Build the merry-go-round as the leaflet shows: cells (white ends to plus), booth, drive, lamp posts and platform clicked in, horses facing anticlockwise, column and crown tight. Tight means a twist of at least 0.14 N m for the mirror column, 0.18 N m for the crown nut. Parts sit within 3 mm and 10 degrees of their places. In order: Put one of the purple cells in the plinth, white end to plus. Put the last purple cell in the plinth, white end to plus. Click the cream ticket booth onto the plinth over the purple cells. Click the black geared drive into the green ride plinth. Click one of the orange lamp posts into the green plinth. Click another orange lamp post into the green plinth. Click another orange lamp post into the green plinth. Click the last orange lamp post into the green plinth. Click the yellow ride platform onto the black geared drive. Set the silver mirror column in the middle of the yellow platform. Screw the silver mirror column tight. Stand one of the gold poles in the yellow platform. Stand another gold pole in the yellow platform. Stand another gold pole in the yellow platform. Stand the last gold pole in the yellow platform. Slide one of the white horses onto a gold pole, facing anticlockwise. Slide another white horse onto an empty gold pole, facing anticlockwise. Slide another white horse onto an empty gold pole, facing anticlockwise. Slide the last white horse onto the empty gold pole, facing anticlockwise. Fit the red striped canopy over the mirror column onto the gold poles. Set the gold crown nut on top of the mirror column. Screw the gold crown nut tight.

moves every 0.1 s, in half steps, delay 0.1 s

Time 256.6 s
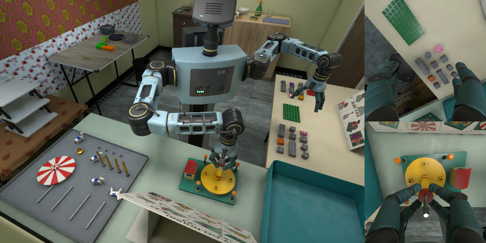C544 R540663357500600501407500537012t518486631i519514631m481514631r481486631e465617369 L659654442499600499554500416112t519566631i519434631m481434631r481566631e628606513

R496500502500584498500t500501500i500501500m500495500r500505500
R498500502500614498500t500503499i500497499m500496499r500503499e500500500
R498500502500634500500t500507497i500490496m500490496r500509496
R498500502500644500500t500512494i500483492m500484492r500515492
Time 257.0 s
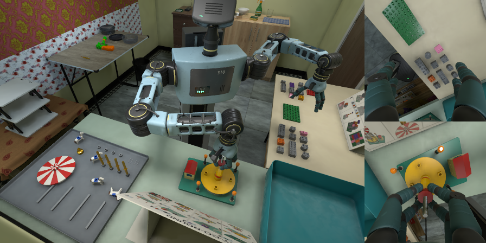C544 R540663357501600500429501571008t519489632i519512631m481511632r481490632e464617369 L659654442499600499554500416112t519566631i519434631m481434631r481566631e628606513

R498498502500648500500t500512494i500483492m500483491r500516492
R498498500500650500500t500511495i500484492m500484492r500516492
R498496500500650500500e500500500
R498496502500650500500
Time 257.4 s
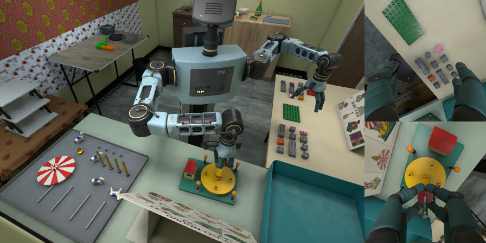C544 R540663357501600499513501599000t519493630i519508630m481508630r481492630e465618369 L659654442499600499554500416112t519566631i519434631m481434631r481566631e628606513

R498496502500650500500
R498496502500650500500
R498496502500650498500
R498496502500648498500e500502500
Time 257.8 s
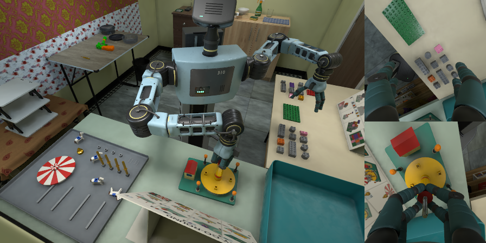C544 R540663357500600499576501565000t520493630i519508630m481508630r481492630e465619369 L659654442499600499554500416112t519566631i519434631m481434631r481566631e628606513

R498496502500648500500
R498496502500648500500
R498496502500650500500
R498498504500650500500
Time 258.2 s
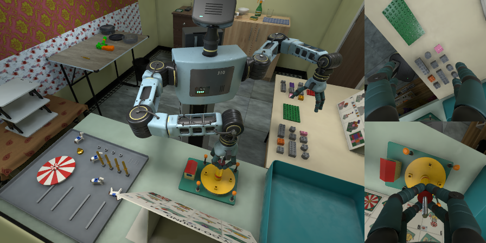C544 R539663357499600499599501489000t520493630i519508630m481507630r481492630e465619369 L659654442499600499554500416112t519566631i519434631m481434631r481566631e628606513

R498498504500650498500e502502500
R498498502498650498500
R498498502498650500500
R498498502500650500500
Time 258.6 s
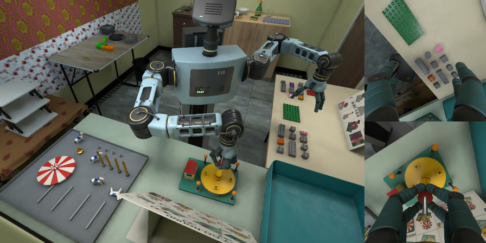C544 R539664357499600500558500419000t520493630i519508630m481507630r481492630e465620369 L659654442499600499554500416112t519566631i519434631m481434631r481566631e628606513

R498498502500650500500
R498498504500650498500
R498498504500648500500
R500498504498648500500e500508502
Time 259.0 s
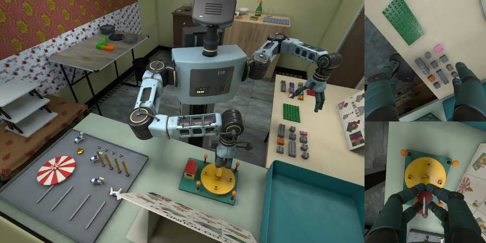C544 R540664357499600501479500402000t520493629i519508630m481507630r481493630e465622370 L659654442499600499554500416112t519566631i519434631m481434631r481566631e628606513

R500498502500650500500
R500498502498650500500
R500498502500626500500
R498498502500580500500
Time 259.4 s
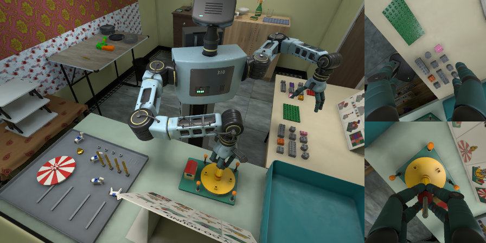C544 R540664357500600501414500450000t520493629i519508630m481508630r481493630e466624370 L659654442499600499554500416112t519566631i519434631m481434631r481566631e628606513

hold
hold
hold
Rt499505498i500490496m500490496r500510496
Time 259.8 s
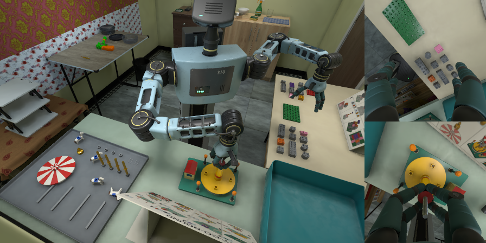C544 R540664357500600501402500483000t520493630i519509630m481508630r481492630e466625370 L659654442499600499554500416112t519566631i519434631m481434631r481566631e628606513

hold
R500498502500496500500t499501499i500495497m500495497r500505497
R498498502500490500500t499494501i500503500m500504500r500496500
R498498500500474500500t499489502i500509501m500510501r500489501
R498498500500454500500t499488502i500510501m500511501r500489501e496490498
R498498500500418500500t499490501i500510501m500511501r500489501
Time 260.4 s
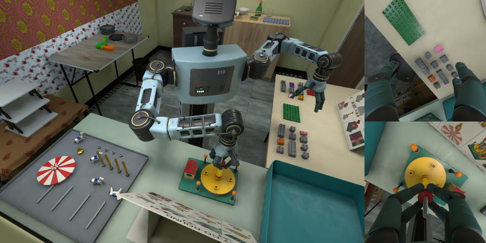C544 R540664357500600501403500478007t519488630i519512630m481511630r481489630e466625370 L659654442499600499554500416112t519566631i519434631m481434631r481566631e628606513

R498500502500384500500t500496500i500505500m500506500r500495500
R496498502500360498500t500500499i500501500m500501500r500499500
R496498502500350498500
R496498502500348500500t500501500e494486498
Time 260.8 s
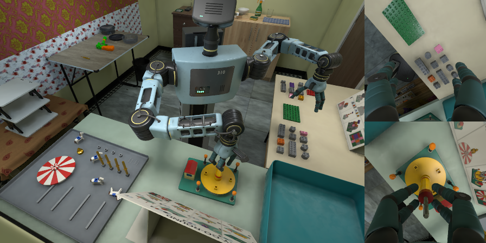C544 R540663357499600501429500430024t518480631i519520631m481520631r481480631e466623370 L659654442499600499554500416112t519566631i519434631m481434631r481566631e628606513

R496498502500348500500
R498498502500348500500
R498498502500346500500
R498500502500346500500
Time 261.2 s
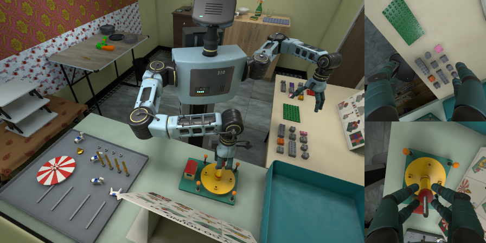C544 R539663358499600500505500400022t518481631i519519631m481519631r481481631e465622370 L659654442499600499554500416112t519566631i519434631m481434631r481566631e628606513

R498500502500346500500e500486498
R496500502500346500500
R496500500500346500500
R496498500500346500500
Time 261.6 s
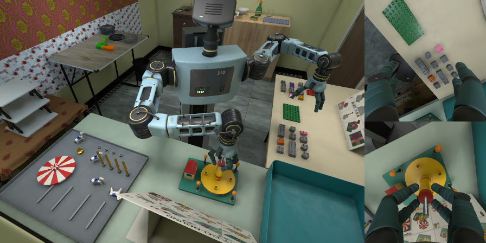C544 R539663357499600499585500448022t518481631i519519631m481519631r481481631e464620369 L659654442499600499554500416112t519566631i519434631m481434631r481566631e628607513

R498500500500346500500
R498500502500348500500
R498500502500348502500e498492500
R496500502500346502500
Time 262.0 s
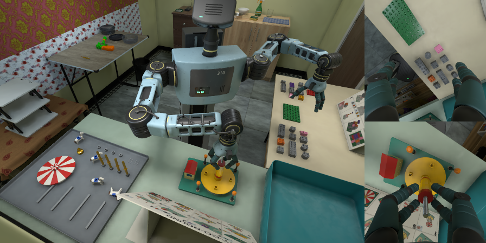C544 R539663357500600499598500520022t518481631i519519631m481519631r481481631e464620369 L659654442499600499554500416112t519566631i519434631m481434631r481566631e628607513

R498498502500346500500
R498498502500346500500
R500498500500346500500e500492500
R500498500498346500500
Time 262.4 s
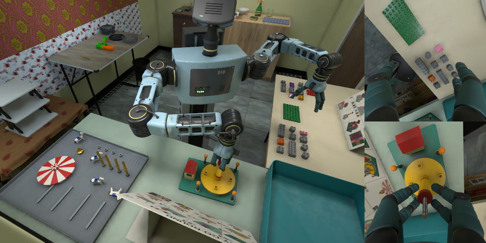C544 R539663357501600499550500587022t518481631i519519631m481519631r481481631e464619369 L659654442499600499554500416112t519566631i519434631m481434631r481566631e628606513

R498498500500346500500
R498498502500346500500
R498498502500348500500
R498500502500348500500e502490498
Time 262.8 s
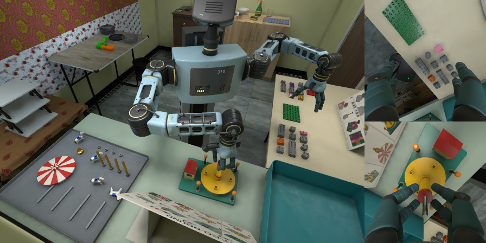C544 R540663357501600500467500594022t518481631i519519631m481519631r481481631e465618369 L659654442499600499554500416112t519566631i519434631m481434631r481566631e628605513

R498500502500354500500
R496500502500394500500
R496498502500440498500
hold
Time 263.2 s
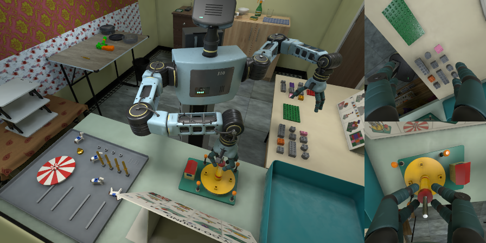C544 R540663357500600501408500538022t518481631i519519631m481519631r481481631e464616369 L659654442499600499554500416112t519566631i519434631m481434631r481566631e628607513

hold
hold
hold
R498498500500504500500t500505500i500495500m500495500r500505500
R498498500500508500500
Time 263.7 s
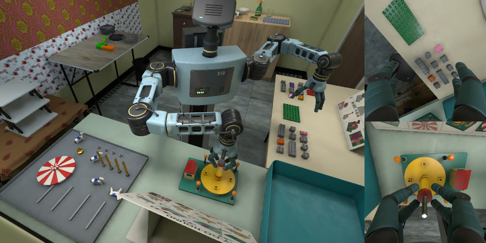C544 R540663357501600501406500533022t518481631i519519631m481519631r481481631e464617369 L659654442499600499554500416112t519566631i519434631m481434631r481566631e628607513

R498498502500514500500t500505500i500495500m500495500r500505500
R498500502500524500500t500505500i500495500m500495500r500505500
R498500502500544500500t500505500i500495500m500495500r500505500
R498500502500570500500t500503500i500495500m500495500r500505500
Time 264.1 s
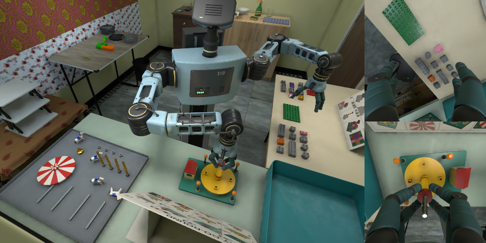C544 R540663357501600501409500541010t518487631i519513631m481513631r481487631e464617369 L659654442499600499554500416112t519566631i519434631m481434631r481566631e628607513

R498498502500602500500t500500499i500495500m500495500r500505500
R498498500498628500500i500501500m500499500r500506500
R498498500498646500500i500501500r500506500e502502500
R498500500500652500500t500504499i500495498m500495498r500504498
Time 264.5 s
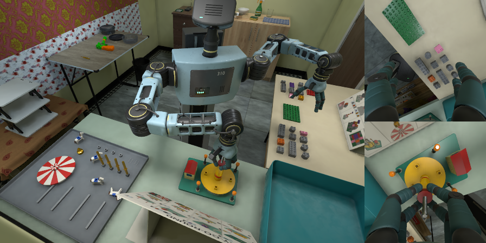C544 R540663357501600501437500578007t519487631i519510632m481511632r481490632e464617369 L659654442499600499554500416112t519566631i519434631m481434631r481566631e628607513

R498500502500656500500t500508497i500487495m500487494r500510494
R496500502500652500500t500512496i500481492m500481491r500516491e500500500
R496498502500636500500t500511495i500481491m500482491r500518490
R498498502500618500500r500516491
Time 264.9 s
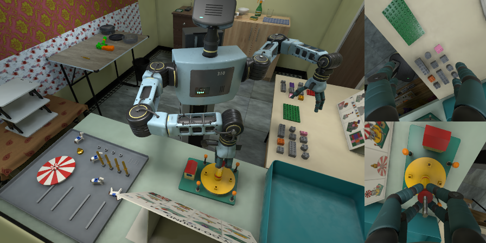C544 R540664357501600499517501599003t519490630i519509631m481508630r481493631e465618369 L659654442499600499554500416112t519566631i519434631m481434631r481566631e628607513

R498496500500602500500m500484492
R498496500500596498500
R498498502500592498500
R498498502500592498500e500500500
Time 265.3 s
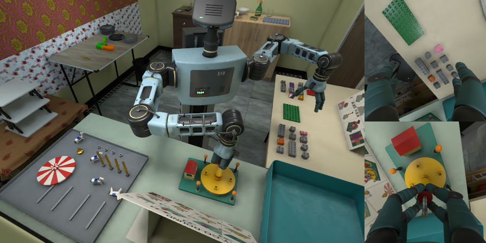C544 R540664357500600499571501570000t519492629i519508631m481507630r481493630e465618369 L659654442499600499554500416112t519566631i519434631m481434631r481566631e628607513

R496498502500592500500
R496498502500592500500
R496498502500592500500
R496496502500592500500
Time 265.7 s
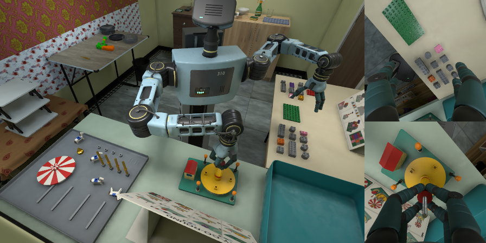C544 R540664357500600499597500526000t519492629i519508631m481507630r481493630e465619369 L659654442499600499554500416112t519566631i519434631m481434631r481566631e628607513

R496496502500592500500
R496496502500592500500e500500500
R496496504498592500500
R496496504498592500500
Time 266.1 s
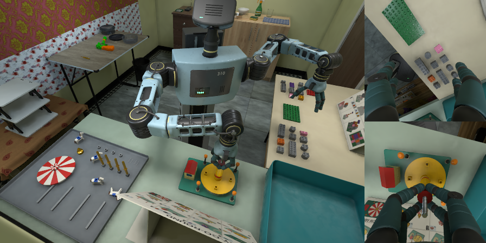C544 R539664357499600499595500469000t519492629i519508631m481507630r481493630e465620369 L659654442499600499554500416112t519566631i519434631m481434631r481566631e628607513

R496496502500590500500
R496498502500590500500
R496498502500592500500e500500500
R496496502500592500500
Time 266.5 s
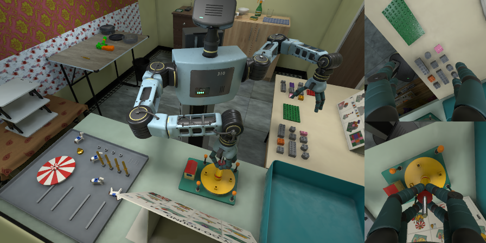C544 R539664357499600499572500431000t519492629i519508631m481507630r481493630e465620369 L659654442499600499554500416112t519566631i519434631m481434631r481566631e628607513

R498496502500592500500
R498496502500592500500
R498496504500592500500
R498498502500492500500
